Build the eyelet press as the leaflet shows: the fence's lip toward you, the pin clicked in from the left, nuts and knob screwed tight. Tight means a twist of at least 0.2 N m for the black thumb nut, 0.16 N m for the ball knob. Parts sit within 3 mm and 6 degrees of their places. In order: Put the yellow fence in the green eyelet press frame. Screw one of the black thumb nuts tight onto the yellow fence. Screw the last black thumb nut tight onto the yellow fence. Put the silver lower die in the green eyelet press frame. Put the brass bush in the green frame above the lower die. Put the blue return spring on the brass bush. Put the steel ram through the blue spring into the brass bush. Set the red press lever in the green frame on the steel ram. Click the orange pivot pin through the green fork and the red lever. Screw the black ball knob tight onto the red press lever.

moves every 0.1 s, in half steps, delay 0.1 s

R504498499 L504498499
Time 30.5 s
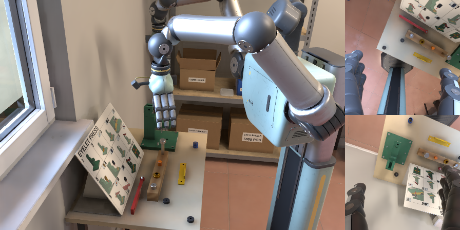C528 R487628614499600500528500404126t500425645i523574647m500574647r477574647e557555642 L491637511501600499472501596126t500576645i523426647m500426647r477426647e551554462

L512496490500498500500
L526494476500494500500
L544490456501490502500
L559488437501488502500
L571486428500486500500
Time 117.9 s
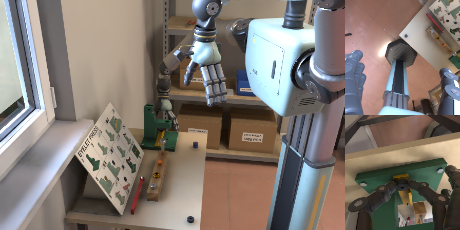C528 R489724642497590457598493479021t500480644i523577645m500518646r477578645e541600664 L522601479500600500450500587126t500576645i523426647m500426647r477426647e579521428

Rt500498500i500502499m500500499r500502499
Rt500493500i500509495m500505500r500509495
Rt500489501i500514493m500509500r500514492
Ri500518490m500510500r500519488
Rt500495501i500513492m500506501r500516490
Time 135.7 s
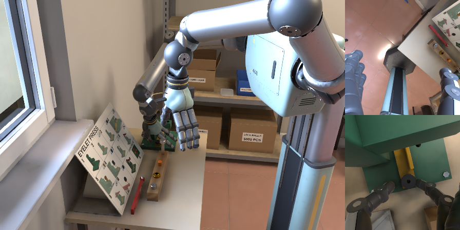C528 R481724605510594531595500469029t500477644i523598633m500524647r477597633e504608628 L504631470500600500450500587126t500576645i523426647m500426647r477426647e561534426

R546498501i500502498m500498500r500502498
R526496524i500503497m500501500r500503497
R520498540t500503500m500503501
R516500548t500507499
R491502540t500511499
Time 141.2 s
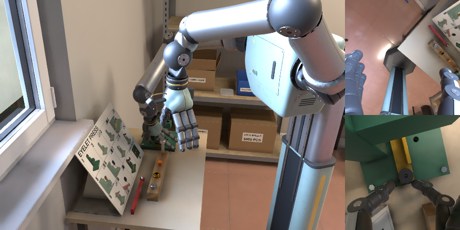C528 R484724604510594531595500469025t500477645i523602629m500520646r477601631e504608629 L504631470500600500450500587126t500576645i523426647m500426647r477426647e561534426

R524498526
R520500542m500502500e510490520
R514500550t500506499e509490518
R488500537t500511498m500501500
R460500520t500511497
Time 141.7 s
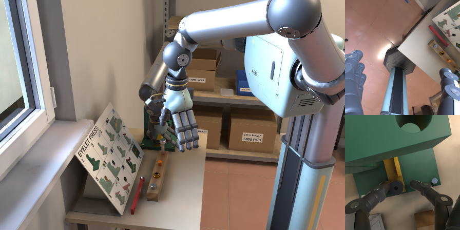C528 R488724611510594531595500469030t500473646i523602629m500521646r477601631e507606634 L504631470500600500450500587126t500576645i523426647m500426647r477426647e561533425

R460498493t500504499
R478498473t500499500
R487498460t500498501
R496498457m500492498
R524498466m500488498
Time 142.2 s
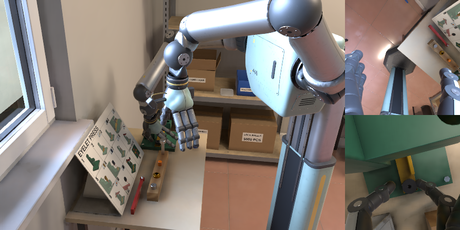C528 R481724607511594531595500469034t500478645i523602629m500529648r477601631e503608628 L504631470500600500450500587126t500576645i523426647m500426647r477426647e561534426

R549498482
R543496506m500498500
R526496526m500501500
R520500542
R514500548t500507498m500502500
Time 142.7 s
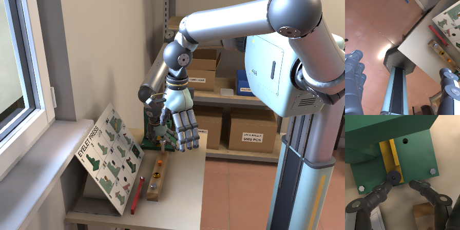C528 R487724605509595531595501469033t500469647i523602629m500520646r477601631e506607633 L504631470500600500450500587126t500576645i523426647m500426647r477426647e561533425

R488500537t500511497
R458498520t500511497
R460498493t500504499
R477498471t500500501
R487498460t500498501
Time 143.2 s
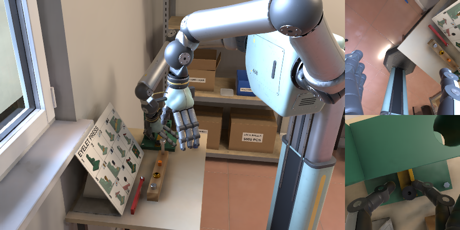C528 R482724612511594532595499469030t500479644i523602629m500526647r477601631e505608631 L504631470500600500450500587126t500576645i523426647m500426647r477426647e561534426

R496496457m500492499
R524498468m500488498
R549498484
R543498506m500498499e506494513
R526498526m500501500e510492520
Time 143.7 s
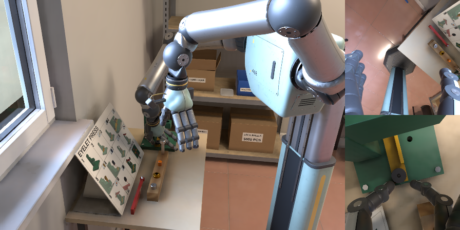C528 R486724603510595531595500469026t500475645i523602629m500519646r477601631e505608630 L504631470500600500450500587126t500576645i523426647m500426647r477426647e561534425

R520500542e516496527
R519500546t500507499e515496525
R516500529t500511498m500501500
Rt500512497
Rt500510497
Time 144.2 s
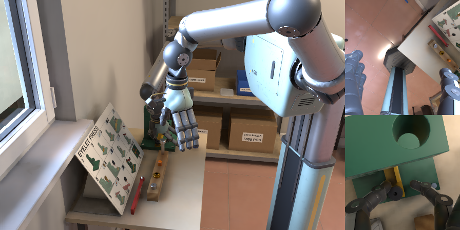C528 R489724611510594531595500468029t500474646i523602629m500521646r477601631e508607635 L504631471500600500450500587126t500576645i523426647m500426647r477426647e561533426

Rt500508498
R503498495
R493498498t500507498
R469498507
R454496505
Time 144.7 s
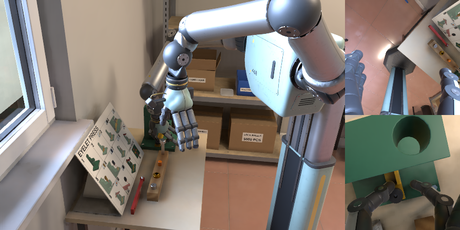C528 R488725612511594531595500468023t500480644i523602629m500521646r477601631e507607634 L504631470500600500450500587126t500576645i523426647m500426647r477426647e561534426

R463496488t500499500
R479498471t500496501
R486498458t500495502
R501496458m500490498
R531496468t500497501m500488498
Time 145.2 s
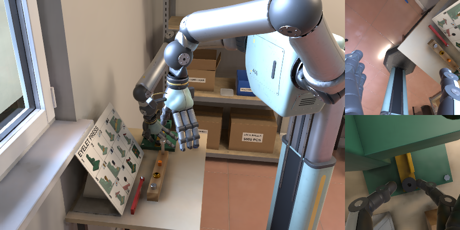C528 R481724607511594531595500469031t500479644i523602629m500528648r477601631e504608628 L504631470500600500450500587126t500576645i523426647m500426647r477426647e561534426

R551498488m500494499
R541498511m500499500
R523498531m500501500
R521500544m500502500
R509502547t500508498
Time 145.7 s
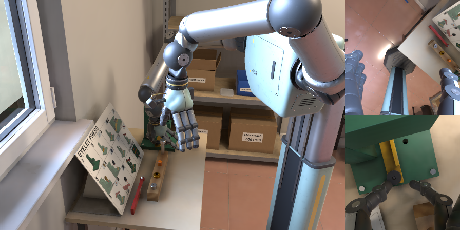C528 R487724606509595531595501469033t500469646i523602629m500520646r477601631e507607633 L504631470500600500450500587126t500576645i523426647m500426647r477426647e561533425

R481502535t500511498
R456498515t500510498
R465498487t500503499
R481498470t500499500
R488498458m500495499e480502466
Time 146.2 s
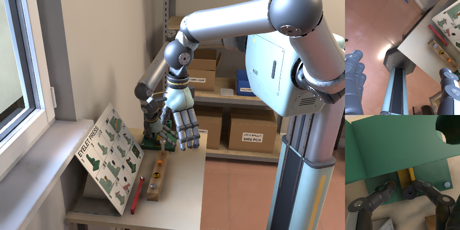C528 R482724612511594532595499469030t500479644i523602629m500527647r477601631e505608631 L504631470500600500450500587126t500576645i523426647m500426647r477426647e561534426

R501496458m500490499e484500473
R531496468m500488498e495502491
R550498486m500494499
R541498511m500499499
R523498531m500502500
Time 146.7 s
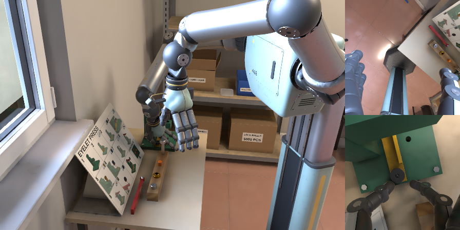C528 R487724603510595531595500469027t500475645i523602629m500519646r477601631e505608630 L504631470500600500450500587126t500576645i523426647m500426647r477426647e561533425

R519500545t500504499
R509502547t500508499
R480500533t500512498
R456498515t500510498
R463498488t500503499
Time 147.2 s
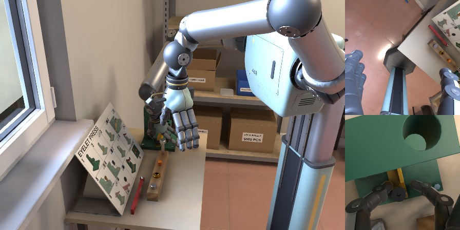C528 R485724613510594531595500469027t500477645i523602629m500521646r477601630e507607634 L504630471500600500450500587126t500576645i523426647m500426647r477426647e561533426

R481498470t500499500
R488498458m500495499
R501496458m500491498
R531496468m500488498
R550498486
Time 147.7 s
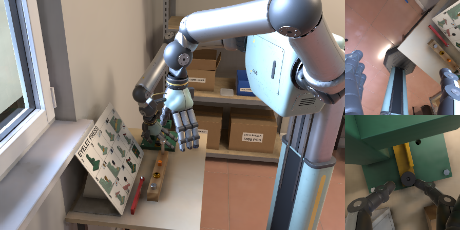C528 R482724605510594531595500469027t500478644i523602629m500523647r477601630e504608628 L504631470500600500450500587126t500576645i523426647m500426647r477426647e561534426

R541498511m500499500
R525498530m500502500
R519500545
R509502547t500508499
R481502535t500511498e498494499
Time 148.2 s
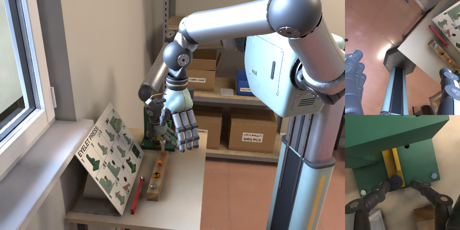C528 R488724609510594531595501469034t500470646i523602629m500521646r477601630e508607635 L504631470500600500450500587126t500576645i523426647m500426647r477426647e561533425

R458500514t500510498
R463498488t500503499
R479498471t500499500
R488498458
R501496458m500490499
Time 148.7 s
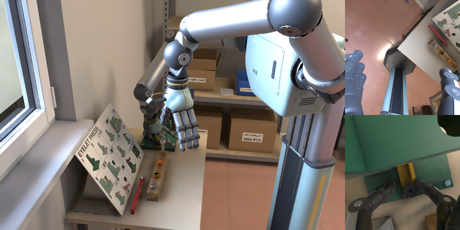C528 R482725609511594532595499469034t500479644i523602629m500530648r477601630e504608629 L504631470500600500450500587126t500576645i523426647m500426647r477426647e561534426

R531496468m500488498
R551498488m500493499
R541498511m500499500
R525498528m500502500
R521500544
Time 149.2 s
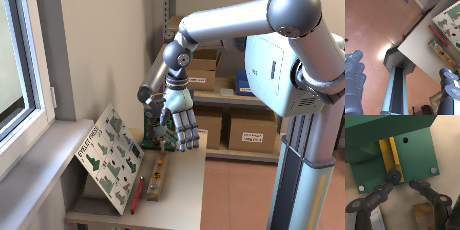C528 R487724604509595531595501469029t500472645i523602629m500519647r477601630e505608631 L504631470500600500450500587126t500576645i523426647m500426647r477426647e561533425

R519502545t500508499
R515502525t500511498
Rt500511498
Rt500509498
hold
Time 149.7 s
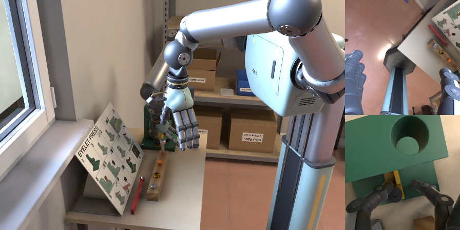C528 R489724612510594531595500468028t500476645i523602629m500521647r477601630e508607635 L504631471500600500450500587126t500576645i523426647m500426647r477426647e561533426

R494498500t500507499
R469498507
R454496505t500505499
R466496489t500499500
R484498471t500496501
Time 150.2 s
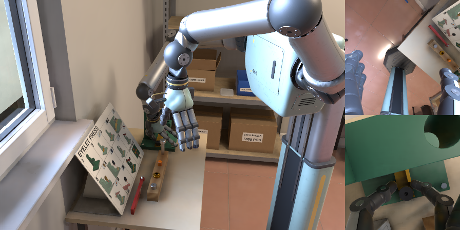C528 R483724612511594531595500469025t500482644i523602629m500525647r477601630e506608632 L504631470500600500450500587126t500576645i523426647m500426647r477426647e561533426

R488498458t500495501m500495499
R501498458m500490498e484502471
R530498467m500488497
R550498486m500494499
R541498511m500499500
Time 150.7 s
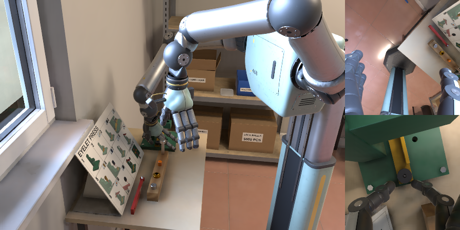C528 R485725603511594531595500469024t500478645i523602629m500520646r477601630e504608629 L504631470500600500450500587126t500576645i523426647m500426647r477426647e561533425

R523498531m500502501
R519500545
R519500546t500507498
R518500528t500511497
Rt500511497
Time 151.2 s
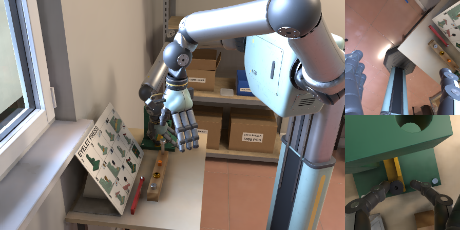C528 R489724611510594531595500469031t500472646i523602629m500521647r477601630e508607635 L504631470500600500450500587126t500576645i523426647m500426647r477426647e561533425

Rt500509498
hold
R497498497t500503499m500504500
R485498500500496500500t500502499
R479498500500488500500t500501499m500503500
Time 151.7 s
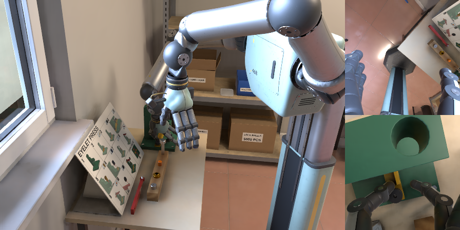C528 R489725612511594532595500469027t500478645i523602629m500522647r477601630e508607635 L504631470500600500450500587126t500576645i523426647m500426647r477426647e561533426

R486496496500478500500t500499499
R496498493500470500500t500496501
R499498490500466500500
R501498489501466502500t500496501
R502498491501466502500
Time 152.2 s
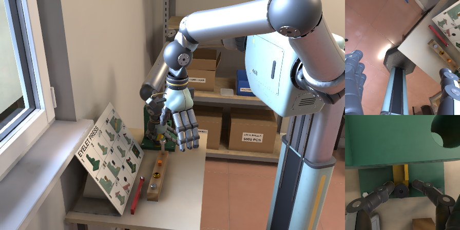C528 R485724610502594533600500493031t500476645i523602629m500524647r477601630e507607634 L504631470500600500450500587126t500576645i523426647m500426647r477426647e561533426

R502498493500468500500
R502498491500468500500e498494501
R500498494500474500500e495490497
hold
hold
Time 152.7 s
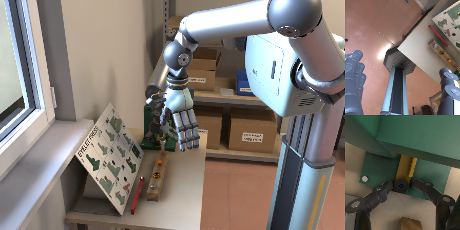C528 R485724608493594533598500520033t500474645i523602629m500524647r477601630e507605634 L504631470500600500450500587126t500576645i523426647m500426647r477426647e561534426

R504498499500500500500
hold
Rt500502500m500497500
Rt500505500m500495500
Rm500495500
Rt500505500m500494500
Rt500500501m500494500
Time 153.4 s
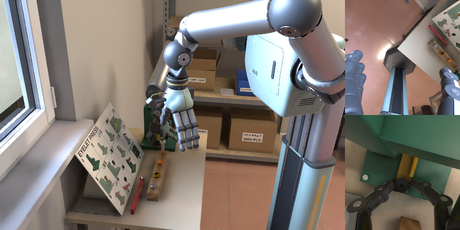C528 R485724608493594533598500520024t500478645i523602629m500519647r477601630e507605634 L504631470500600500450500587126t500576645i523426647m500426647r477426647e561534426

Rt500499500m500494500
Rt500504499m500495498r500501499
Rt500515494i500496503m500480491r500499501
Rt500525489i500494505m500468482r500496503
Rt500528487i500494505m500463478r500493505
Ri500494505r500493506
Ri500494505m500463478r500494505
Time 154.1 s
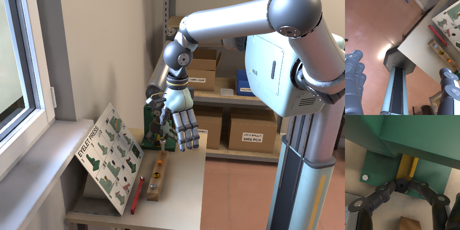C528 R485725608493594533598500520019t500480644i523597634m500516646r477596635e507605634 L504631470500600500450500587126t500576645i523426647m500426647r477426647e561534426

Ri500493505r500493504
Ri500493504r500493504
hold
R501496498500506500500i500494503r500493504
R501496498500520500500i500493504r500493504
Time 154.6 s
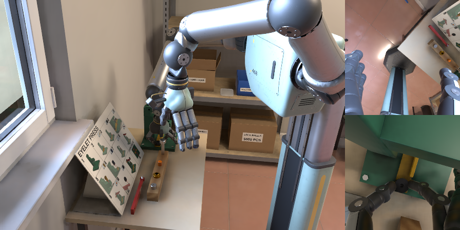C528 R485725608493594533598500520019t500480644i523588640m500516646r477587640e507605634 L504631470500600500450500587126t500576645i523426647m500426647r477426647e561534426

R501496498501530502500
R501496498501536502500i500493503r500495502
R499496498500538500500
R501496498500540500500
R502496499501540502500i500499501r500498501
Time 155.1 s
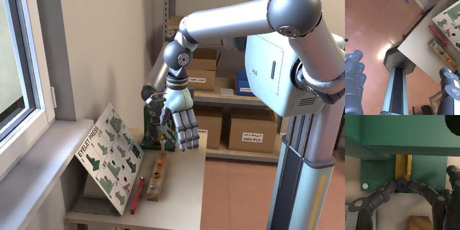C528 R485725608504594533599500490019t500480644i523578645m500516646r477579644e506607632 L504631470500600500450500587126t500576645i523426647m500426647r477426647e561534426

R502496499501538502500
R502496499500538500500
R501496498500536500500
R501496498500530500500
hold
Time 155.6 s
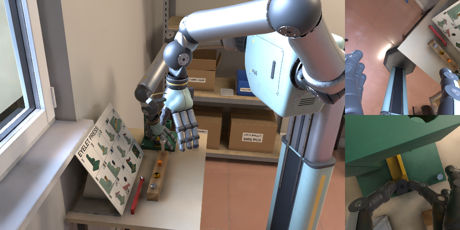C528 R485725609515594530590500456018t500480644i523578645m500516646r477577645e506609631 L504631470500600500450500587126t500576645i523426647m500426647r477426647e561533426

hold
Rt500522490m500467482
Rt500510497m500485494
Rt500499500m500500501
Rm500501500
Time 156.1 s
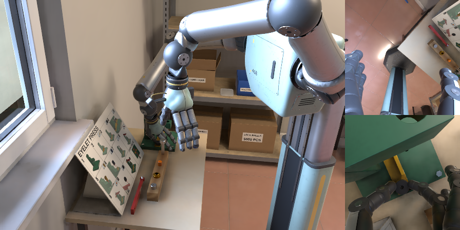C528 R485724609516594529588499453020t500479645i523578645m500517647r477577645e506609631 L504631470500600500450500587126t500576645i523426647m500426647r477426647e561534425

hold
Rt500500499m500500499
R501498498t500499499m500501499
Rt500496499i500506497m500506499r500506497
Rt500495500i500514492m500508499r500514492
Rt500495500i500517489m500506500r500514492
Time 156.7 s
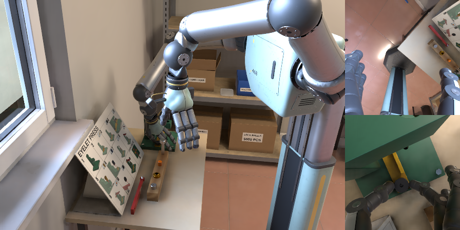C528 R485724608516594529588500453028t500475644i523580644m500521646r477579644e506609631 L504631470500600500450500587126t500576645i523426647m500426647r477426647e561534426

Rt500498501i500516489m500502501r500514492
Rt500500501i500512491r500511492
Rt500501501r500510492
Ri500505496r500507494
Rt500501500
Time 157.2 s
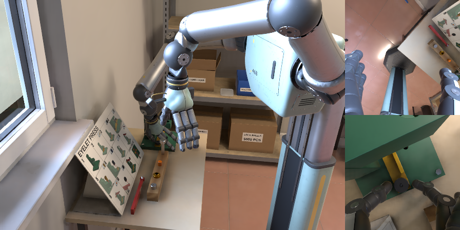C528 R485724608516594529588500453034t500473645i523600631m500524647r477598632e506609631 L504631470500600500450500587126t500576645i523426647m500426647r477426647e561534426

Ri500502498r500503498
R502498499500490500500
R504498499500474500500i500501499
R504498499500466500500
R504498499501462502500
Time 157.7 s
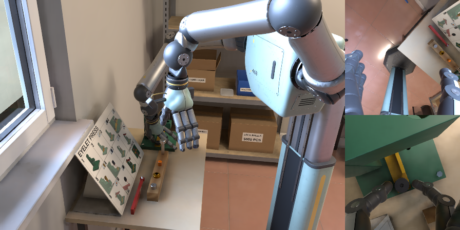C528 R485724608512594531593500464033t500473645i523602629m500524647r477603629e506608631 L504631470500600500450500587126t500576645i523426647m500426647r477426647e561534426

R504498499501460502500
R504498499500462500500e498492501
R504498499500464500500
R504498499500462500500
R506498498500464500500
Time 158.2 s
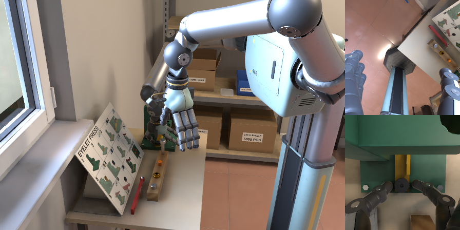C528 R485724608500594533600500500033t500473645i523602629m500524647r477603629e506606633 L504631470500600500450500587126t500576645i523426647m500426647r477426647e561534426

R504498499500468500500
R502498499500478500500
hold
hold
Rt500501500m500498500
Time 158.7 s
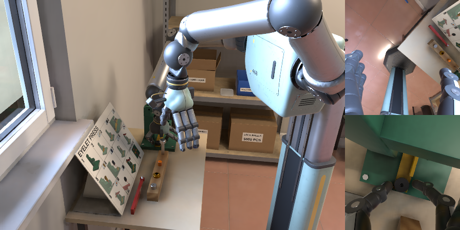C528 R485725608493594533598500520033t500473645i523602629m500524647r477603629e507606635 L504631470500600500450500587126t500576645i523426647m500426647r477426647e561534426

Rt500505500m500495500
Rm500494500
Rt500505500m500494500
Rt500505500m500494500
Rt500501500m500499500
Rt500508497i500499501m500486495r500499501
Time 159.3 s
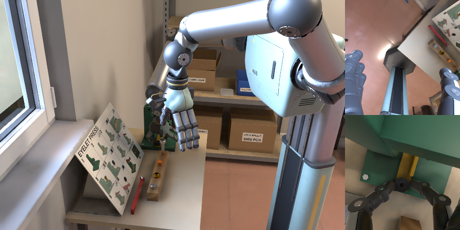C528 R485724608493594533598500520023t500478645i523602629m500518647r477602629e507606635 L504631470500600500450500587126t500576645i523426647m500426647r477426647e561534426

Rt500518492i500497503m500472486r500496503
Rt500527487i500494505m500461476r500493506
Ri500494505m500462477r500493506
Rt500526488i500494505r500494505
Ri500494505r500494505
Ri500493505m500462478r500494504
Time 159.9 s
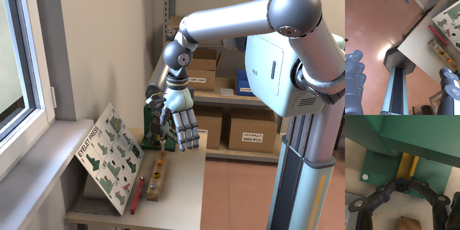C528 R485725608493594533598500520019t500480644i523595635m500517646r477594637e507606635 L504631470500600500450500587126t500576645i523426647m500426647r477426647e561534426

hold
R502496499500510500500i500493504r500497502
R502496499500522500500i500493504r500495503
R502496499501528502500i500493504r500495503
R502496499501530502500i500493504r500496502
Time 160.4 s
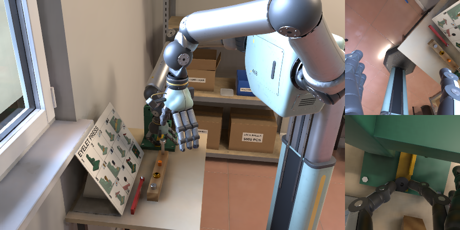C528 R485725608497594533600500507019t500480644i523585641m500516646r477587641e506607633 L504631470500600500450500587126t500576645i523426647m500426647r477426647e561534426

R502496501500532500500i500493504r500497502
R502496501500534500500
R502496499500534500500r500497501e492500488
R502496499500532500500r500499500
R502496499500530500500
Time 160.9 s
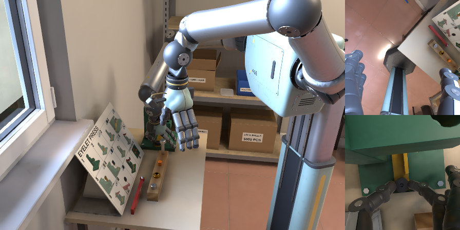C528 R485725608508594532597500477018t500480644i523578645m500516646r477582643e505607632 L504631470500600500450500587126t500576645i523426647m500426647r477426647e561533426

R502496499500528500500r500498501
R502496499501520502500
hold
R504498499500502500500
hold
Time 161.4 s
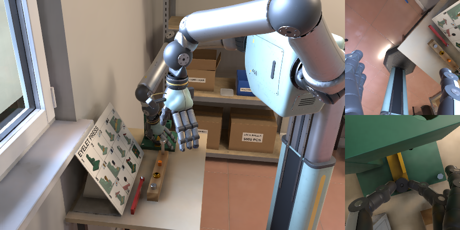C528 R485725608512594531593500465019t500480644i523578645m500516646r477581644e505608631 L504631470500600500450500587126t500576645i523426647m500426647r477426647e561533426

Rt500522490m500467482r500499500
Rt500510497m500485495
Rt500499500m500500501r500501500
Rm500501500r500501500
Rt500499500
Rm500500499
Rt500499499m500502499
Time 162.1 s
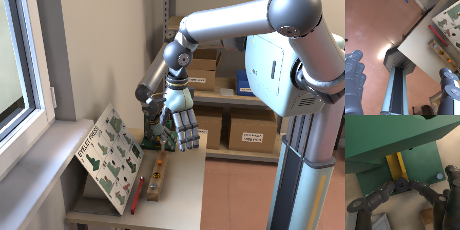C528 R485725608512594531593500464024t500477645i523578645m500518647r477581644e505608631 L504631470500600500450500587126t500576645i523426647m500426647r477426647e561533426

Rt500496500i500506497m500506500r500505497
Rt500494500i500514492m500507500r500512493
Rt500494500i500517489m500505500r500516489
Rt500497500i500516489r500515489
Rt500500501i500512491
Rt500502500i500508494r500507494
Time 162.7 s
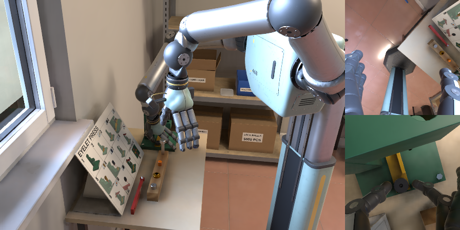C528 R485725608512594531593500464035t500472644i523596635m500525646r477596634e505608631 L504631470500600500450500587126t500576645i523426647m500426647r477426647e561533426

Ri500505496r500505496
Rt500502500
hold
R502496499500490500500
R504496499500478500500
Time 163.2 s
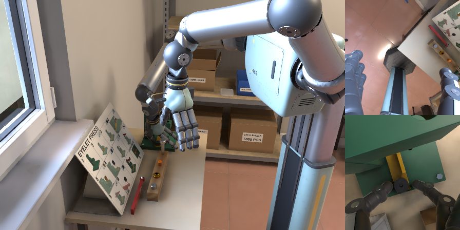C528 R485724608511594531594500467033t500474645i523602630m500525646r477603629e505608631 L504631470500600500450500587126t500576645i523426647m500426647r477426647e561533426

R504498499500472500500
R504498499501470502500
R502498499501468502500
R502498499500468500500
R504498499500470500500
